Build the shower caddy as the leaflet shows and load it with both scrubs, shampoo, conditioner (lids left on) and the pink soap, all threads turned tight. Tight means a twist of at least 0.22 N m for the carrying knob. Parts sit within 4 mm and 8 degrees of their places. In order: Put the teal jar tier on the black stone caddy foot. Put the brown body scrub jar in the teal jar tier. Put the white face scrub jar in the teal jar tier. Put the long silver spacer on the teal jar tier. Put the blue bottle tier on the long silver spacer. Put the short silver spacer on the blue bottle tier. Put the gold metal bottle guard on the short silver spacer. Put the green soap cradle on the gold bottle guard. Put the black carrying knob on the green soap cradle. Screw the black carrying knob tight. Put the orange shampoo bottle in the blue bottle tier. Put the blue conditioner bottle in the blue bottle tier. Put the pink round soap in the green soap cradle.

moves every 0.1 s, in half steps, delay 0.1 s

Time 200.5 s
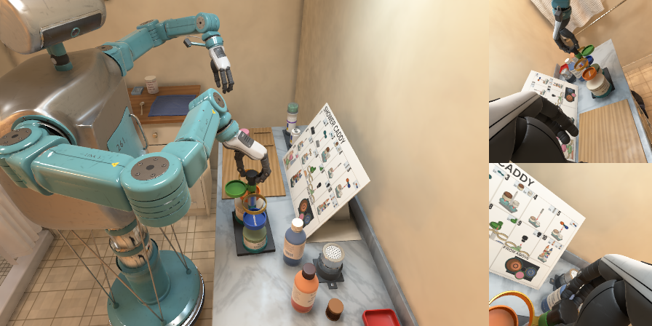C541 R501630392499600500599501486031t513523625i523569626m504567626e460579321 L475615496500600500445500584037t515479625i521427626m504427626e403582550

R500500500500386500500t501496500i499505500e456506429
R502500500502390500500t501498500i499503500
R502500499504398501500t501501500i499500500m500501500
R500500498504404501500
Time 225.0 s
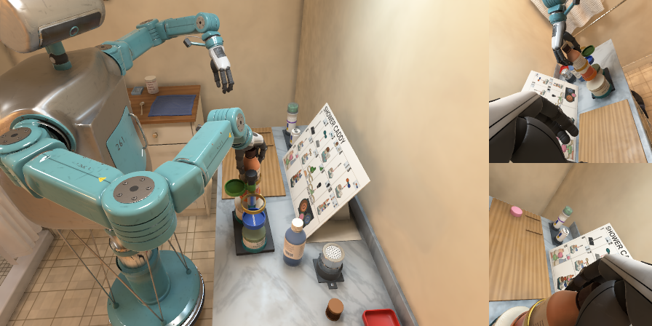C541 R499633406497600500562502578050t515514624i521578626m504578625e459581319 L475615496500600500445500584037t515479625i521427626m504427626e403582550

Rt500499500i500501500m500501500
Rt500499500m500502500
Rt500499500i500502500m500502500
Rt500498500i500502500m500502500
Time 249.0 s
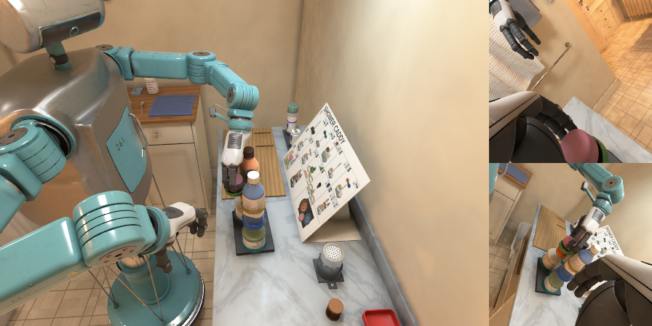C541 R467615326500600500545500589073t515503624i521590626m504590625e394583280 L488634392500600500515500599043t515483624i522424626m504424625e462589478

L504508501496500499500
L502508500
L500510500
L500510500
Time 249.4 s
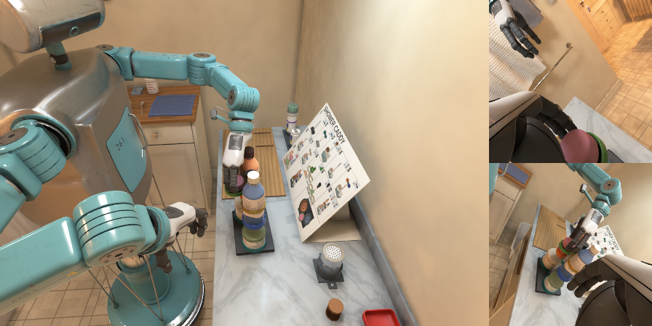C541 R467615326500600500545500589073t515503624i521590626m504590625e394583280 L489636392500600498515502599043t515483624i521424626m505424625e461591478

L500510498
L501508496t500495499i500504499m500502499
Lt500499500i500500501m500501500
Lt500501500i500499500m500499500
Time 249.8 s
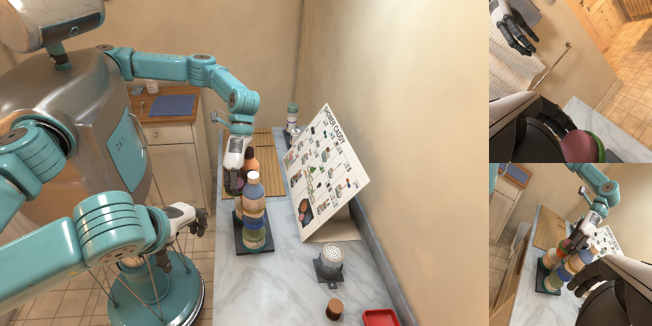C541 R467615326500600500545500589073t515503624i521590626m504590625e394583280 L489637391500600498515502599044t515484624i521425626m504424625e461592478

Lt500501500i500498500m500498500
Lt500502500i500498499m500497500
Lt500502500i500497500m500497500
Lt500506500i500493500m500494500
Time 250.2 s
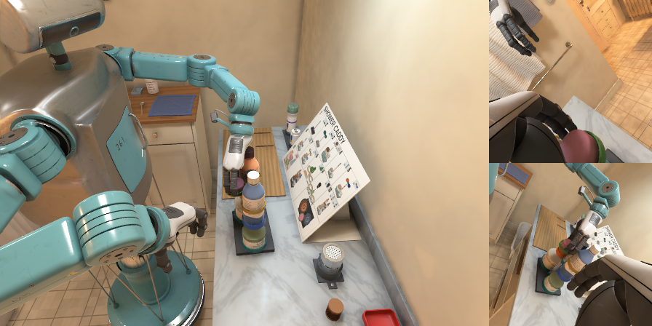C541 R467615326500600500545500589073t515503624i521590626m504590625e394583280 L489637391501600498515502599049t515486624i521422625m504421625e461592478

Lt500504500
Li500496500
hold
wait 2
L496478501
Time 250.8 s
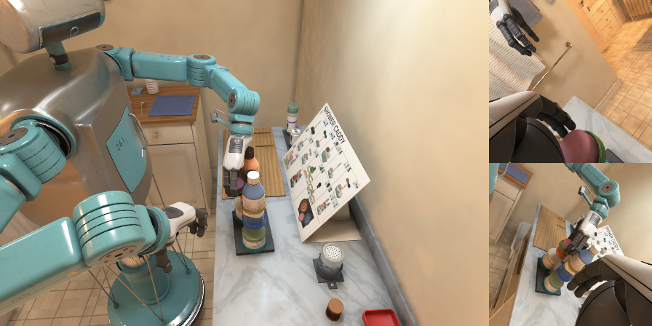C541 R467615326500600500545500589073t515503624i521590626m504590625e394583280 L489637391501600498515502599059t515490624i521416626m504416625e461592478

L491454504
R500500500 L475438516
L459436531e498462549
L454438552e493462568
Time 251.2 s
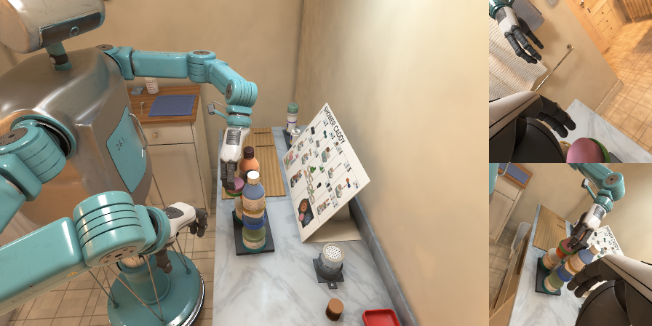C541 R467615325500600500545500589073t515503624i521590626m504590625e394583280 L485628393501600498515502599059t515490624i521416626m504416625e461586483

L457446570e486470581
Re502502500 L460456583
L463466588
L465482588
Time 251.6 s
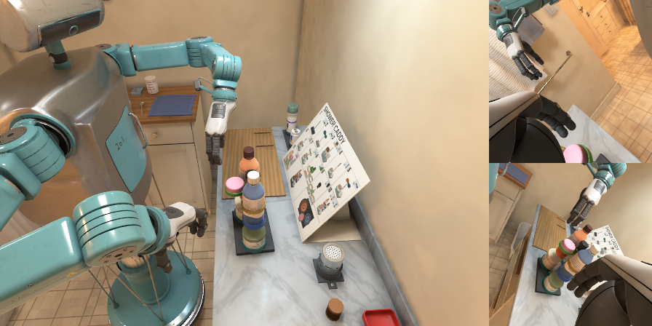C541 R467615326500600500545499589073t515503624i521590626m504590625e394583280 L477618406501600498515502599059t515490624i521416626m504416625e459582496

L469496583
L476516562e470510562
L484528539e480512538
L494524517e489510520
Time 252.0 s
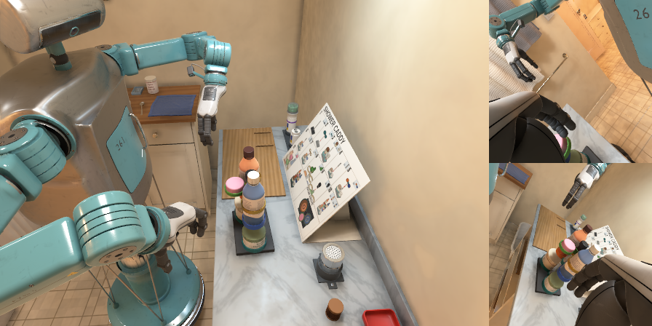C541 R467615326500600500545499589073t515503624i521590626m504590625e394583280 L471617422501600498515502599059t515490624i521416626m504416625e453583512

hold
L502500500500500500500
L500500500
hold
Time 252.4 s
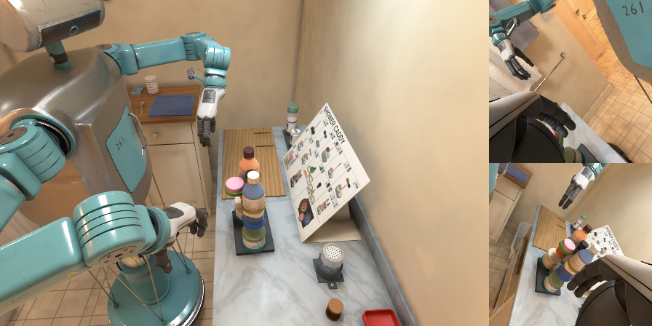C541 R467615326500600500545500589073t515503624i521590626m504590625e394583280 L470620425501600498515502599059t515490624i521416626m504416625e451584514

hold
hold
hold
hold
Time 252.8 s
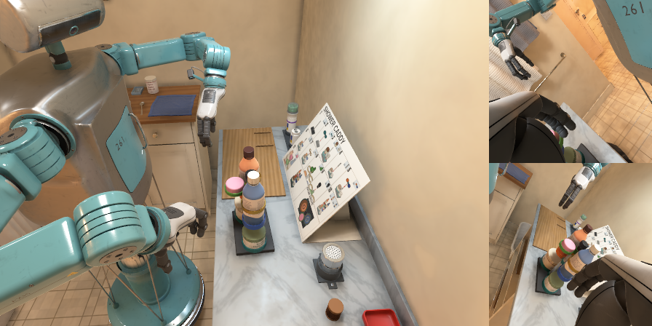C541 R467615326500600500545500589073t515503624i521590626m504590625e394583280 L470620425501600498515502599059t515490624i521416626m504416625e451584514

hold
hold
hold
hold
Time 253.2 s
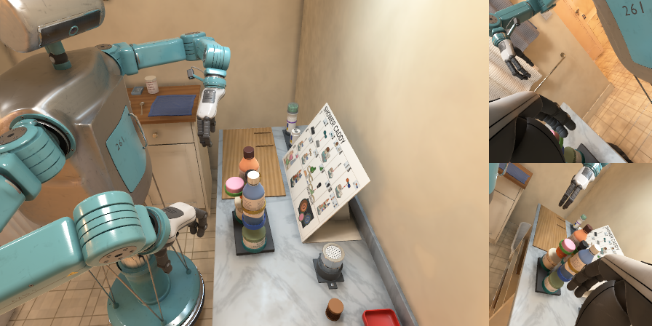C541 R467615326500600500545500589073t515503624i521590626m504590625e394583280 L470620425501600498515502599059t515490624i521416626m504416625e451584514

done
